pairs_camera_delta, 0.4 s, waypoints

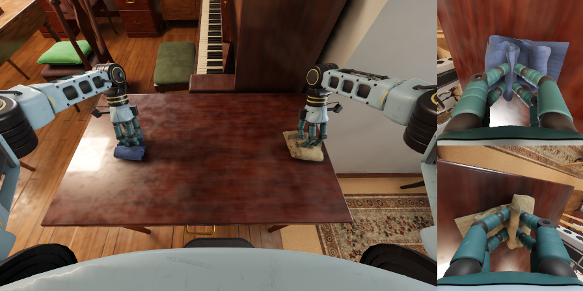R 322 -15 644, 7 87 48, 12 47 -87, 0, tips 19 -5 132, 19 11 132, -19 11 133, -19 -9 131. L -309 -16 646, 8 88 48, -12 -47 88, 2, tips 19 11 131, 19 -7 133, -19 -11 132, -19 8 132. Base. Head 0 58. Camera 703, 0 -53 -85

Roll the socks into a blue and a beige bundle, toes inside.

R: position x=+0 y=-6 z=-8 rotation rx=+0.5 ry=+0.1 rz=+0.2 grip=+65 thumb thumb_x=+0 thumb_y=-38 thumb_z=-1 index index_x=+0 index_y=+34 index_z=-1 middle middle_x=+0 middle_y=+34 middle_z=-2 ring ring_x=+0 ring_y=-37 ring_z=+0 | L: position x=+0 y=-6 z=-8 rotation rx=+0.7 ry=+0.0 rz=+0.0 grip=+66 thumb thumb_x=+0 thumb_y=+33 thumb_z=+0 index index_x=+0 index_y=-39 index_z=-2 middle middle_x=+0 middle_y=-34 middle_z=-2 ring ring_x=+0 ring_y=+37 ring_z=-1 | base forward=+0 left=+0 turn_left=+0.0
